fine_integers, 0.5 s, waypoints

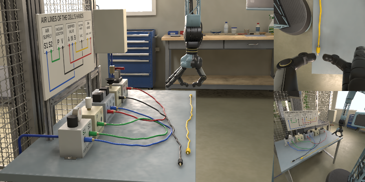R 348 -372 62, 3 0 -100, 96 -28 3, 18, tips 0 -22 157, 30 119 162, 0 20 160, -30 125 157. Base. Camera 874 1392 493, -13 -96 -24, -99 14 -2
34782,-37187,6195,24950,18765,309,1783,0,-2156,15739,3034,11874,16216,0,1957,16022,-3034,12474,15696,0,0,0

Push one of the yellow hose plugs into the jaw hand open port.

35169,-35448,722,25113,18547,308,1787,0,-2134,15738,3034,12429,15654,0,1934,16049,-3034,12487,15720,-16,0,-2
